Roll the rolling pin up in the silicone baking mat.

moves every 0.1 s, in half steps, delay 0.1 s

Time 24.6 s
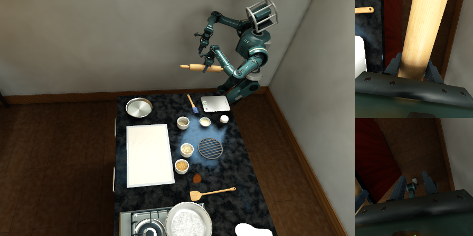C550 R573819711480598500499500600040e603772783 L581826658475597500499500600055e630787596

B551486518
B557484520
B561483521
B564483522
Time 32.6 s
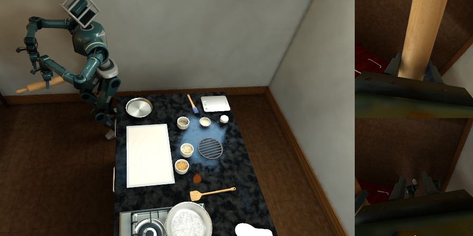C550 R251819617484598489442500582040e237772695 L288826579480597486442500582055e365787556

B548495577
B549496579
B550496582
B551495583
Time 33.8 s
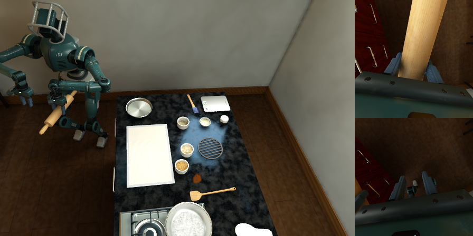C550 R282819520496598481402500520040e219772568 L334826517495597476402500520055e406787553

B549495578
B547495576
B544495573
B542496569
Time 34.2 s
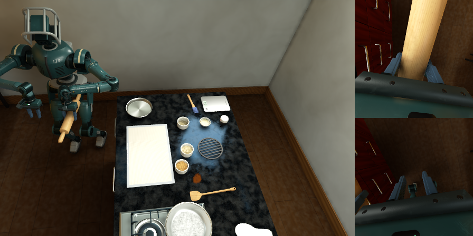C550 R304819498501598481400500497040e232772530 L356826507501597475400500497055e418787559

B540496565
B538496561
B535496557
B532496551
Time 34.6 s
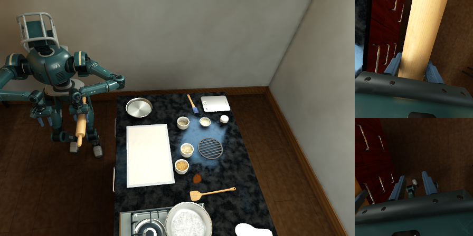C550 R326819484504598481402500479040e249772502 L376826503505597476402500479055e426787565

B528496546
B525496541
B521497535
B518498529
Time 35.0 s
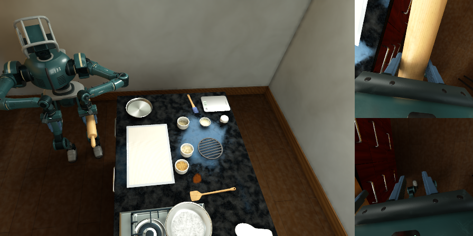C550 R342819478507598482406500467040e263772485 L389826502508597477406500467055e431787570

B514498523
B511498517
B507499511
hold
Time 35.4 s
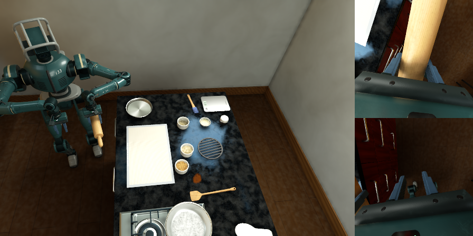C550 R349819475508598482408500462040e270772479 L394826502509597477408500462055e433787572

B502498504
B504495509
B508492516
B511489523
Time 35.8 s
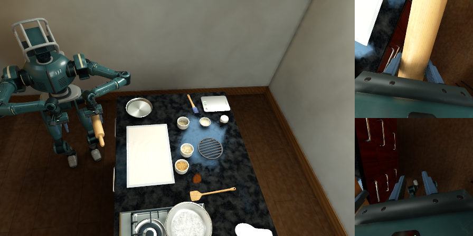C550 R351819474508598482409500459040e272772475 L396826502510597477409500459055e433787573

B515485530
B519482537
B522479543
B525477548
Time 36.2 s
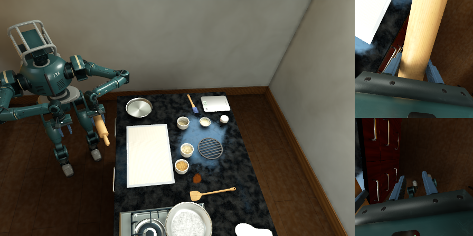C550 R359819470510598483413500450040e280772463 L400826503512597479414500450055e430787577

B527474554
B530472559
B533470563
B535469567
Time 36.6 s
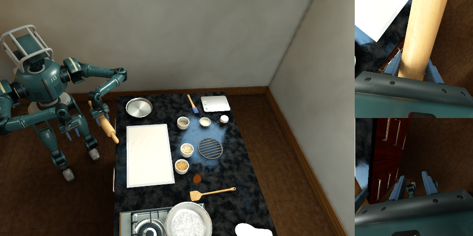C550 R373819465513598485423500436040e297772444 L408826504516597481424500436055e424787583

B537467571
B538466574
B539465576
B540464577
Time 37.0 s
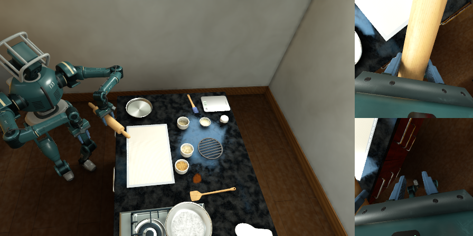C550 R389819463515598488437500422040e315772430 L416826508519597485437500422055e418787587

B541463578
B541463579
B541464578
B540465577
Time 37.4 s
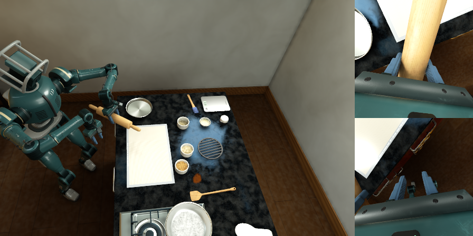C550 R411819464518598492460500408040e352772412 L426826515523597490460500408055e405787592

B539465576
B538466574
B537467571
B535468567
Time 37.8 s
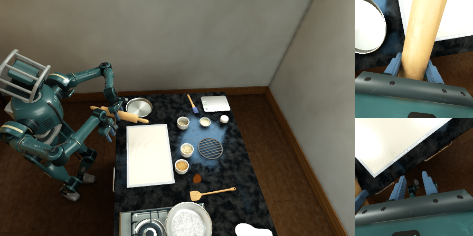C550 R430819470519598496481500402040e384772406 L432826523524597495481500402055e395787594

B533470563
B530472559
B527474554
B524477549
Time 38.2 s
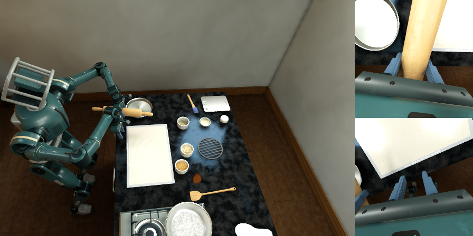C550 R443819478519598500499500400040e409772407 L436826530525597500499500400055e387787593

B522480543
B519482537
B515485530
B511489523
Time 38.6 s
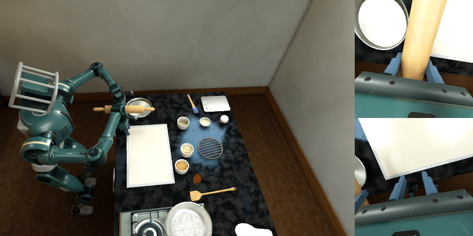C550 R451819484519598502510500401040e425772409 L438826535524597503510500401055e382787592

B508492516
B505495509
hold
hold
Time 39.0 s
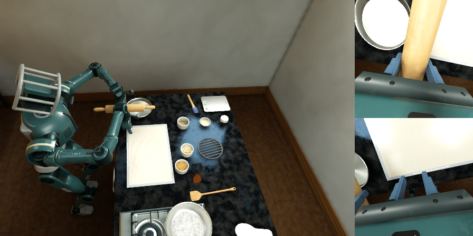C550 R453819485519598503513500401040e429772410 L439826536524597503514500401055e381787592

hold
hold
hold
R502520486500500500514
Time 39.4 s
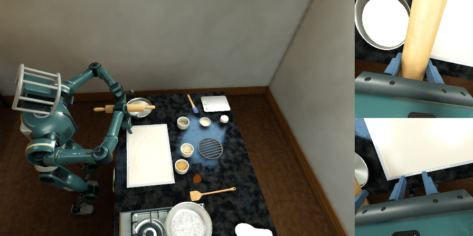C550 R453819485519598503513500401040e429772410 L439826536524597503513500401055e381787592

R503544471499500502540
R506568456499500504538
R509584446499500504539
R507592444501500504500
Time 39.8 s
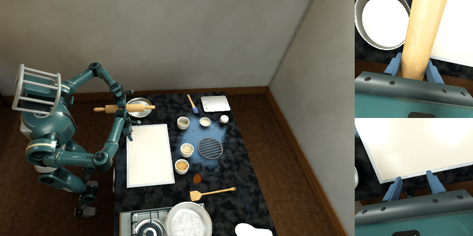C550 R454832477517598502513500401070e430779402 L439826536524597503513500401055e381787592

R507592445501500504500
R504588459499498504500
R504582474
R502572488
